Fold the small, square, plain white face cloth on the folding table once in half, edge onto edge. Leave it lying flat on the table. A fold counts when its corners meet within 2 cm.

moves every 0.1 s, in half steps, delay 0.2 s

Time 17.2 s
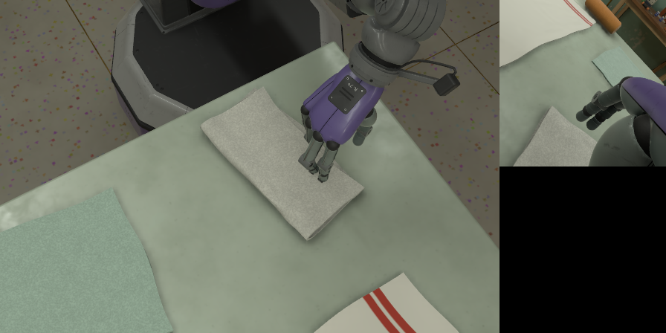C562 R523734380500600500425500434060t515510622i524585623m506585623r491531578l482532570e533695422

hold
hold
hold
hold
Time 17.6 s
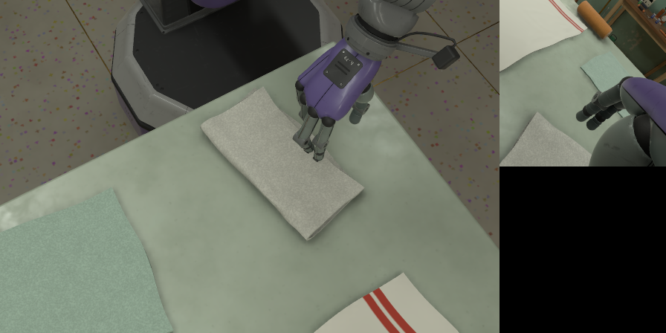C562 R521727382500600500425500434060t515510622i524585623m506585623r491531578l482532570e532690423

hold
hold
hold
hold
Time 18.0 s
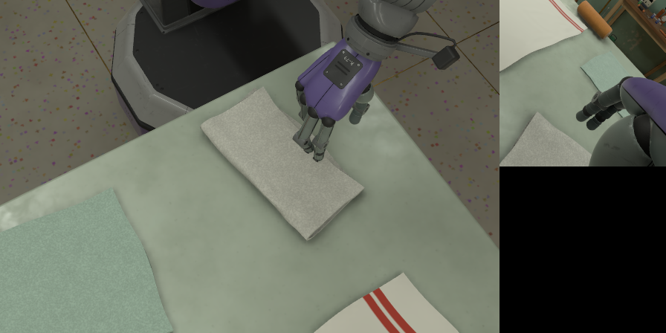C562 R521727382500600500425500434060t515510622i524585623m506585623r491531578l482532570e532690423

hold
hold
hold
hold
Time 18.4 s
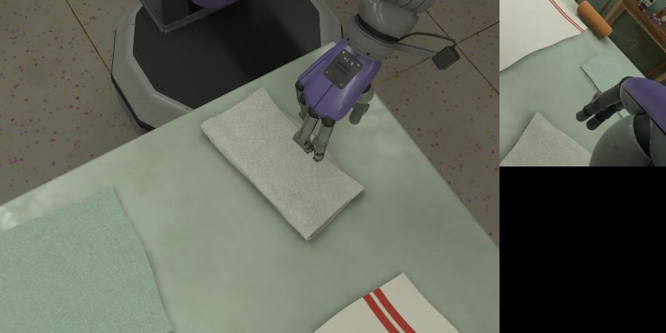C562 R521727382500600500425500434060t515510622i524585623m506585623r491531578l482532570e532690423

done
